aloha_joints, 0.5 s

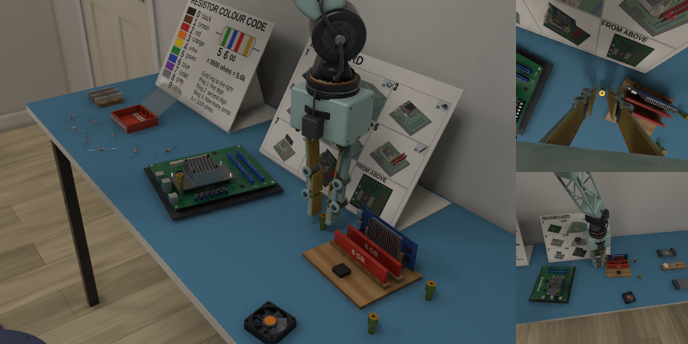R joints 39 57 93 0 30 -49, 686 -530 53, 0 0 -100, 17 -98 0, 30. Torso joints 232. Camera 75 -1125 632, 52 68 -51, 79 -61 0
[0.680, 0.995, 1.624, -0.001, 0.522, -0.855, 0.17, 0.232]

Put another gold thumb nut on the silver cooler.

[0.680, 0.996, 1.622, -0.001, 0.522, -0.854, 0.06, 0.232]
